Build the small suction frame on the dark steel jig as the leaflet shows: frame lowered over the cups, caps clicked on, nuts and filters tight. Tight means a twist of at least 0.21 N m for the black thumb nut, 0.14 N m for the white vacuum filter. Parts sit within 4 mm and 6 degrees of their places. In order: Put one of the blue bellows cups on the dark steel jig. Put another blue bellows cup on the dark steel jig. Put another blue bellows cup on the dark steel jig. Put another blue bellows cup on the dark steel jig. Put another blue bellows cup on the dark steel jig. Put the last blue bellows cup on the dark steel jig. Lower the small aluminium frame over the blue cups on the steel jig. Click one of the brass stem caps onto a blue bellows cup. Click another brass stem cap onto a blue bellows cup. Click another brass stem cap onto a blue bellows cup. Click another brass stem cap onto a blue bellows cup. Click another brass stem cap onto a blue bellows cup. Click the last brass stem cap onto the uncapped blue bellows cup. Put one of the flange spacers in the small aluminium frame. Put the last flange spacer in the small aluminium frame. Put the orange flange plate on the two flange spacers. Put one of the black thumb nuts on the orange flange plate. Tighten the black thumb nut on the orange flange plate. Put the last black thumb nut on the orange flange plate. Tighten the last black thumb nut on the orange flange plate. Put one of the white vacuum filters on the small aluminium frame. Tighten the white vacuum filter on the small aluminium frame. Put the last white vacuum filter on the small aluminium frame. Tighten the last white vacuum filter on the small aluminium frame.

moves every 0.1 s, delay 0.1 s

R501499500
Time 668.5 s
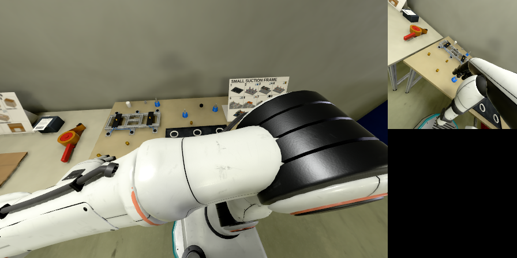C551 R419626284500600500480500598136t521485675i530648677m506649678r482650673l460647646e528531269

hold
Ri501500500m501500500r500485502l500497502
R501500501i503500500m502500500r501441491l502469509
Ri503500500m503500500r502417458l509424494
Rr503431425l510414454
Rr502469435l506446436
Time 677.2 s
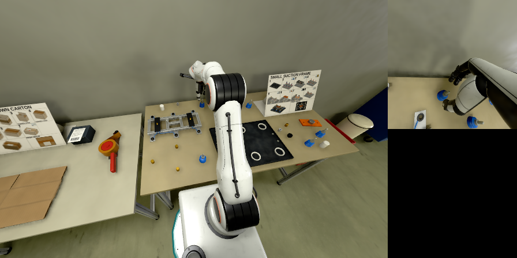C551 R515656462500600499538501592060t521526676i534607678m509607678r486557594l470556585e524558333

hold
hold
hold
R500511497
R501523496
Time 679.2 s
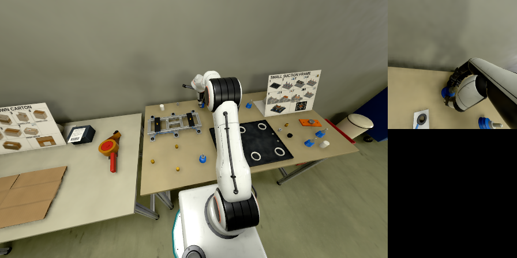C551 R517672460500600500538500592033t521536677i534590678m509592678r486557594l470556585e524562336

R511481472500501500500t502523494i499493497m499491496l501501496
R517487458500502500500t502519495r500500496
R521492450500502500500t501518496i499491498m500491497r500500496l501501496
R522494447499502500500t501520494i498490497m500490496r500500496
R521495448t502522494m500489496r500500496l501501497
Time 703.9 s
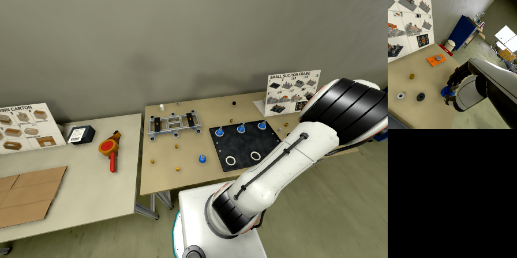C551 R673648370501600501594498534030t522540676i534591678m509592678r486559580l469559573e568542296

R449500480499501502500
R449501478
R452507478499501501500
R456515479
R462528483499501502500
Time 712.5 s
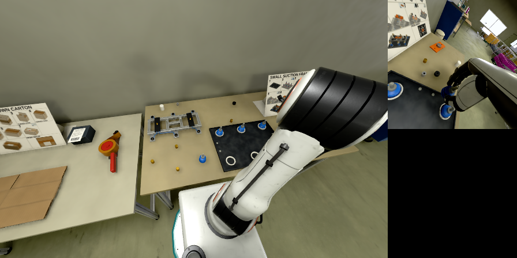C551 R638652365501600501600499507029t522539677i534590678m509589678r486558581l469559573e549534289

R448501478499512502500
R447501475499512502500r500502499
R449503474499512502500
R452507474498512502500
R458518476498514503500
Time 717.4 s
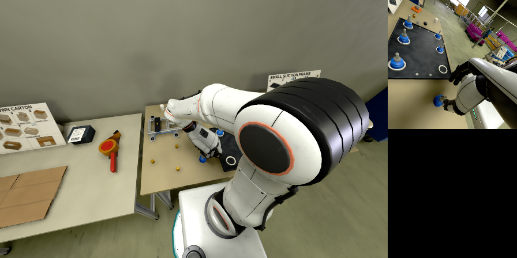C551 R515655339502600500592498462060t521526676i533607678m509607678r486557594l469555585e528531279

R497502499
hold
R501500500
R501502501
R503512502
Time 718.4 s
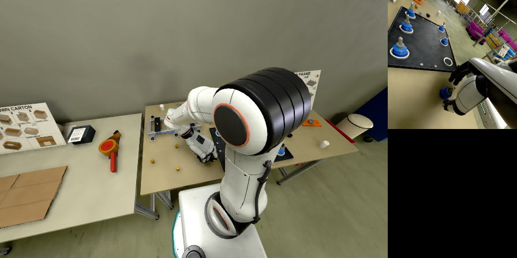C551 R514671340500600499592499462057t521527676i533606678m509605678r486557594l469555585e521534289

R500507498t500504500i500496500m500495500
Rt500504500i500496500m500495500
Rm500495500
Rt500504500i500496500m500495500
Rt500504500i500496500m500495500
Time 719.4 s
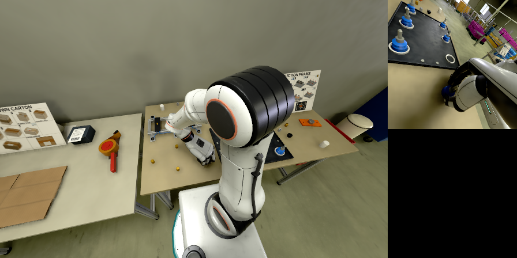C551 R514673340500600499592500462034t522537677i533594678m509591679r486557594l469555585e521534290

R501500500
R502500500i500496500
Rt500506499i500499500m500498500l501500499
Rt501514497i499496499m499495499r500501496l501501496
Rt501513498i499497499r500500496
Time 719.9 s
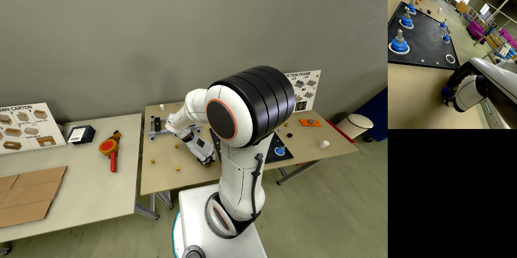C551 R514674340500600499592500462033t521537677i534591678m509592678r486557594l470555585e521534290

Rt501513497i499495498m500495498r500500496l501501496
R501496499t501515496i499493498m500493497r500500496l501501496
R501488499500502500500r500500496
R508481498501504500500t501516496i499491498m500491497r499501496l500501497
R522478498500508500500t501517496r499501496l500501497
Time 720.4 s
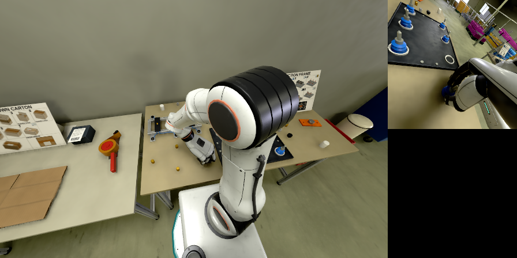C551 R514670340500600500592500460030t521540676i533591678m509591677r487557586l470557578e523533286

R536482497500510500500t502519495i499490497m499490497r500501496l500501497
R544490496500510500500t502522494i498489497m499489496r500501496l500501497
R547497495500509499500t502523494i498488497m499488496l500501497
R547500496500509499500r499502498
R547502496500509498500m500489496
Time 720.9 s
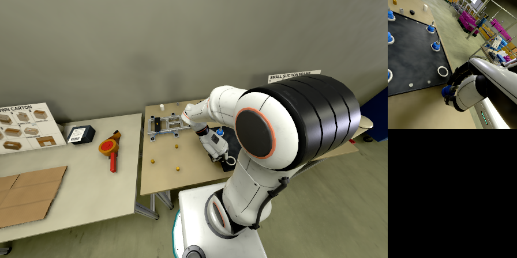C551 R535664338498600500583501445030t521540676i533591678m509590678r486558581l469559573e531531279

R547503496500509498500
R539507496500509498500r500502499
R527511497500507498500
R514510498
R505505499500501498500
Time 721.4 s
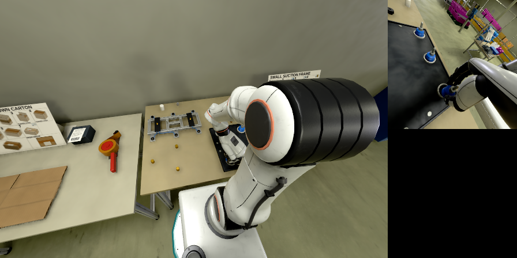C551 R554668337498600500574501433030t521540676i533590678m509590678r486561580l469559573e533531281

R501501500
Rt501517496i499492498m500492497l500500499
Rt501516496
R501500500
R502501500
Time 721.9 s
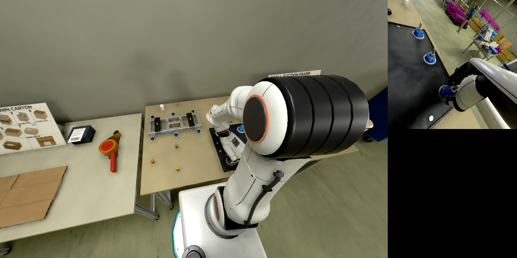C551 R555668337500600500574500433030t521539677i534590678m509591678r486561579l469559572e533531282

R502505500
R502511500
R501512500
Rt502518495i499492497
Rt503520495i499491497m499491497
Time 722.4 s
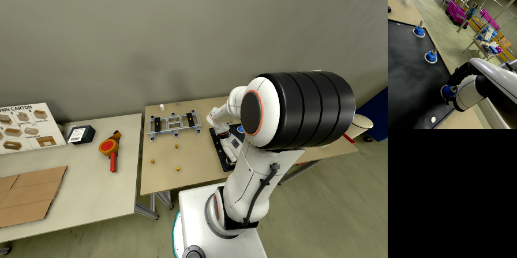C551 R556672337500600500574500432030t521539676i534590678m509590677r486561579l469559572e533532286

Rt503523494i498490497m499490496
Rt503524494i498489497m499489496
R500502500t501512497i499495498m500495498
R500500500t500499500i501500500m501500500
Ri500501500m501501500
R500500500t500498500i500501500m500501500
Rt500498500i500502500m500502500
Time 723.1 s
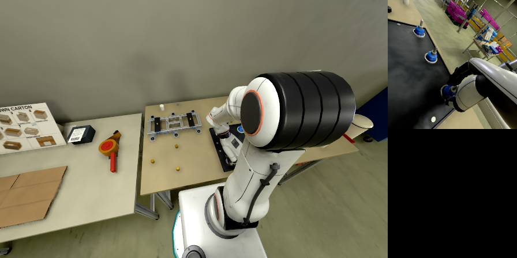C551 R555672337500600500574500433035t521537677i534592678m509593677r486561579l469559572e533532286

Rt500497500i500503500m500503500
R501493500t500492500i500510500m500511500r500498505l501498505
R501480499t500492500i500511500m500513500l501498504
R501466499m500509500r500496506l501497508
R501454499500499500500m500503500r500498507l501499505
R492456506499495500500t501497500i499504500m500502500r500499506
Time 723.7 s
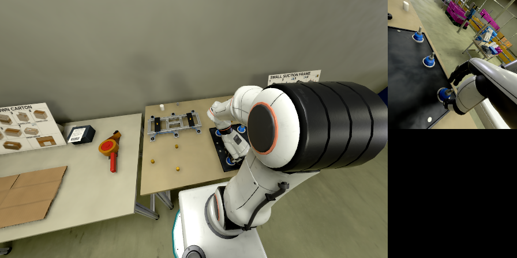C551 R556661337500600500574500433055t521529676i534604678m509605677r486557586l469556578e534531278

R477468517499490500500t501492500i499509500m500508500r500500506l501500502
R464482529499487500500t500487500i500513500m500513500r500500503l500500502
R458493534499488500500t500483500i500516500m500516500r500500503l500500502
R457499536500489500500t500482500i500517500m500517500l500500503
R458500535501489501500t500482500i500517500m500517500
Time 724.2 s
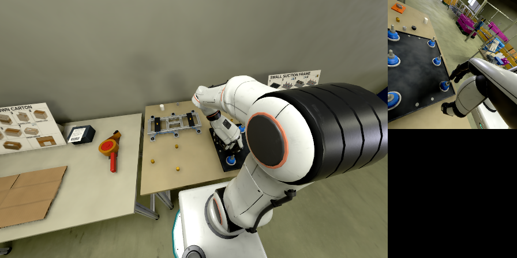C551 R540648349501600499585499448087t521512677i534621678m509621678r486557593l469556582e533531276

R458500533501488501500t500483500i500513500m500517500
R458500533500488502500t500486500i500513500m500515500
R458500534500489502500t500491499
R457499536501489502500t500496500i500505500
R457499534501489502500t500498500i500502500
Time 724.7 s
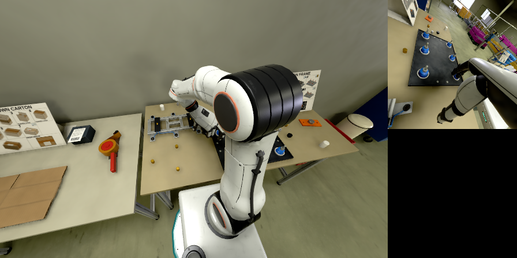C551 R515648370501600499595498469133t521489676i534643678m509645678r486557594l469556584e522535295

R459501533501488502500
R461501533501488501500
R461500535502488501500
R461500535502488502500
R462501534501489502500
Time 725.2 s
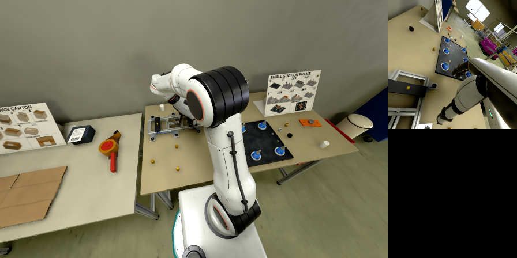C551 R495648386501600499599498488135t521488676i534644678m509645678r486557594l469556584e512541305

R461500533501489501500
R460500533501488501500
R460503532501488502500
R463509532502488502500
R469515527502489501500
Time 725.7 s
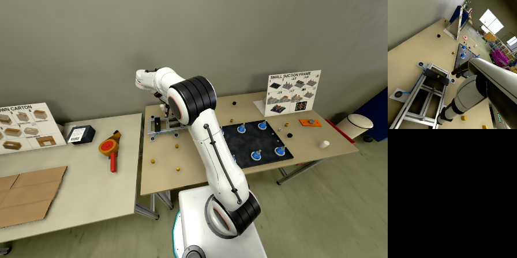C551 R473649404501600498600499509135t521488676i534644678m509645678r486557594l469556584e500552317

R478517519501491501500
R487513511501494502500
R495506503
hold
hold
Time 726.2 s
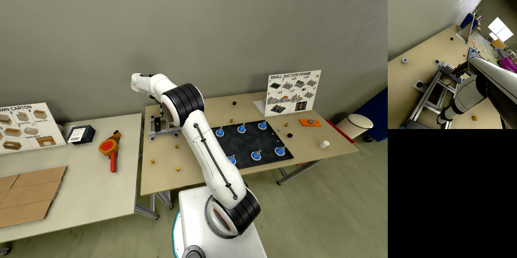C551 R464656411500600499598500520135t521488676i534644678m509645678r486557594l469556584e494561322

R501499500
R501504499
R500513496
R500522494500499500500
R501528496
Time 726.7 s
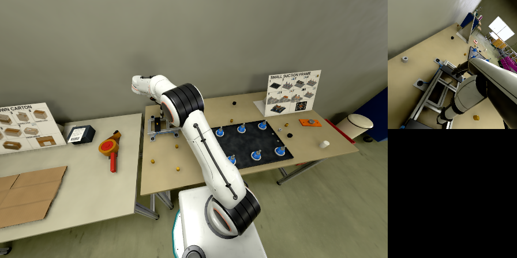C551 R464661410500600499598500520135t521488676i534644678m509645678r486557594l469556584e493561323

R502529498
R501528499
R501523499t500505500i500494500m500495500
R501515500
R502506500t500505500m500495500
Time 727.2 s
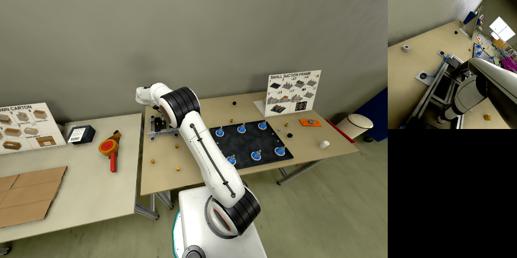C551 R464675410500600499598500521128t521491677i534640678m509642678r486557594l469556584e491565325

Rt500505500i500495500m500495500
R501499499t500505500i500495500m500495500
Rt500505500i500495500m500495500
Rt500501500i500499500m500499500
Rt500514501i499492501m500493500r500500498l501500498
Rt501529502i499485502m500486500r500500496l501501496
Rt502540500i499479502m499480499r500500496
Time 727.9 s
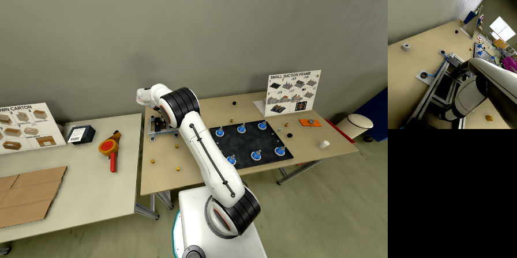C551 R464676410500600499598500521115t521499677i534636678m509636678r486557593l470556583e490566325

Ri499479502r500500496l501501496
Rt502539499i499477501m499479499r500500496l501501497
Rr500500496l500501497
Rr500501496l500501497
Rr500501496l500501497
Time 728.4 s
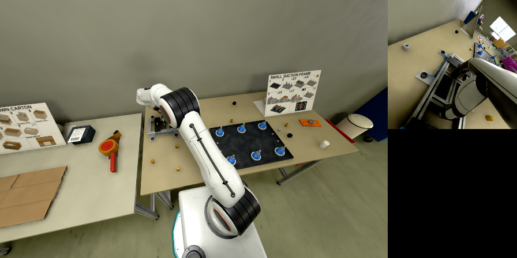C551 R464676410500600499598500521113t521500677i534635678m509635678r486557587l470558578e491566325

R501497499
R501493499r499501496l500501497
R501490499
R502487500
R502483500t501540499m500480499r500502499l500500499
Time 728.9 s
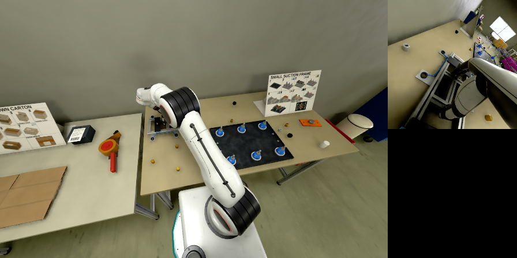C551 R465675410500600499598500521113t522500677i534634678m509635678r486558581l469559573e491565325

R502476499
R505468498
R511462496r499502499
R521459493
R533459489
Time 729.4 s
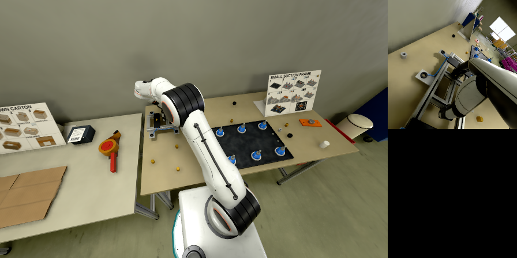C551 R467663409500600500598500521113t521500677i534634678m509635678r486560580l469559572e495559321

R543464486
R549473485
R551481484
R552487482
R552492481
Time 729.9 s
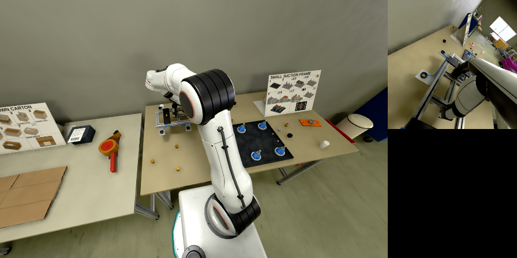C551 R492647402499600500598501521113t521500677i534634678m509635678r485561580l469559572e513542306

R553496482
R553498483
R553497482
R552497480
R553498480
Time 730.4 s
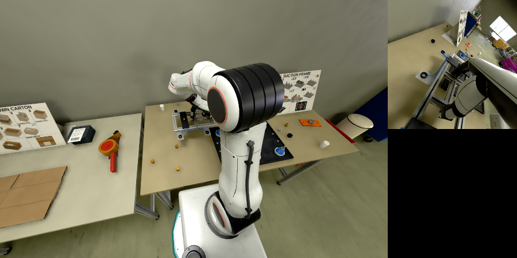C551 R517647393499600500598501521113t521500677i534634678m509635678r485561580l469559572e523535296

R554500481
R554499482
R553497483
R553495483
R554496482
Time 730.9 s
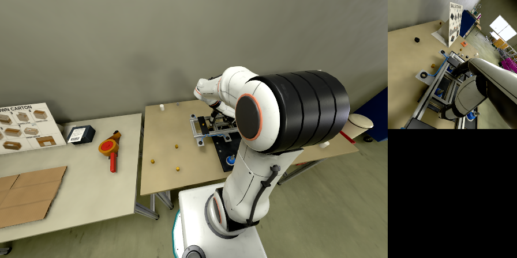C551 R549647383498600499598502521113t521500677i534634678m509635678r485561580l469559572e533531281

R555496481
R554496481
R553495484
R548497487
R541499489
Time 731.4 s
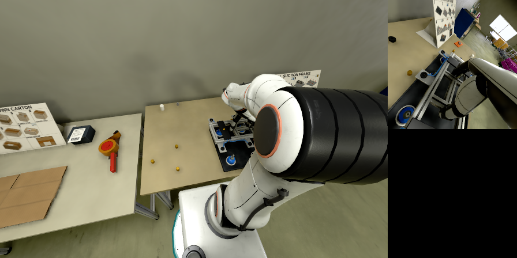C551 R575647375498600499598502521113t521500677i534634678m509635678r485561580l469559572e534531274

R529503491
R516508494501501498500
R506508497
R502502499
hold
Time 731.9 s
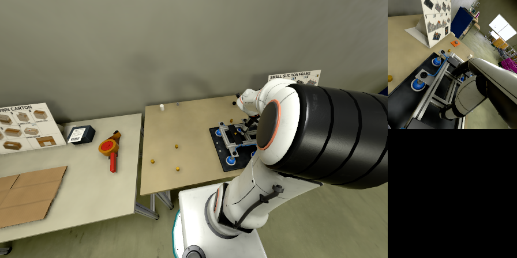C551 R589652371499600500598501521113t521500677i534634678m509635678r485561580l469559572e535531275

hold
hold
R499500500499500499500
R498504501
R499509501
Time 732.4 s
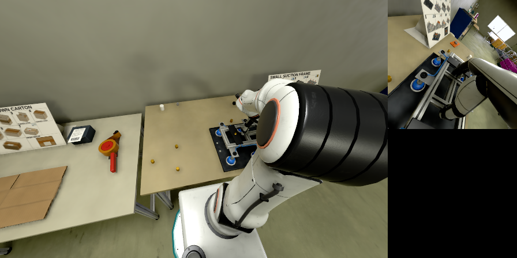C551 R589653371500600499598500520113t521500677i534634678m509635678r485561580l469559572e536531277

R501511500
R501507499
R500500499500500500500
hold
hold
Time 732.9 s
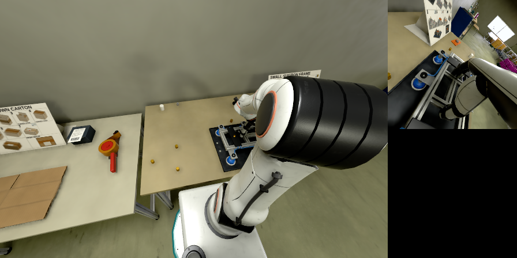C551 R589657371501600499598500520113t521500677i534634678m509635678r485561580l469559572e537531280

hold
hold
hold
R499496499
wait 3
R501505499
R502513498
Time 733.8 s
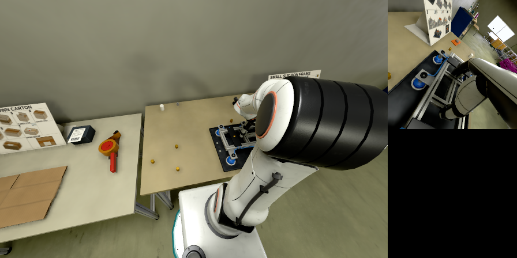C551 R589657371501600499598500520113t521500677i534634678m509635678r485561580l469559572e537531280

R501514498
R499508499
R499503499
hold
hold
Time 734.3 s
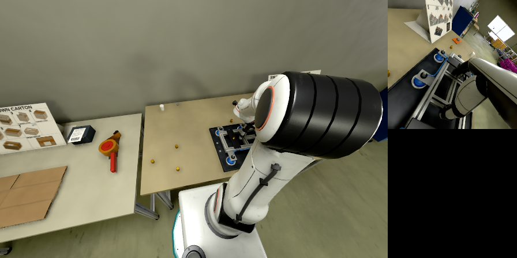C551 R589662371500600499598500520114t521499677i534634678m509634678r485561580l469559572e538532284

Rt502530500i499484501m500485499
R499501499t500510501i500495501m500495500
R499500499t500499500i500501500m500501500
Rt500499500i500501500m500501500
Rt500499500i500502500m500501500
R499498499t500498500i500502500m500502500
R500486500t500495500i500505500m500506500r500499502l500499502
R500472500t500492500i500507500m500509500r500500505l500500504
R497458499i500506500r500499506l501499505
